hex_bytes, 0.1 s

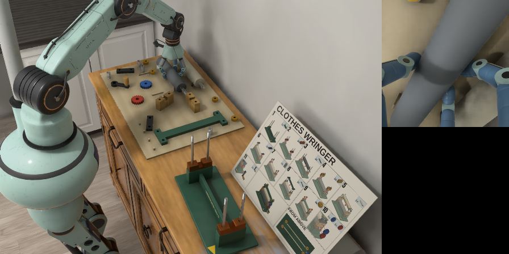R -69 1028 1496, 0 100 0, 90 0 43, 44, tips 0 -41 147, 18 16 143, -18 16 143. Base. Camera 1061, 0 67 74, 100 -1 0

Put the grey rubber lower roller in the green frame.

8088097A3800800800CC4800800800800800800800800800800800800
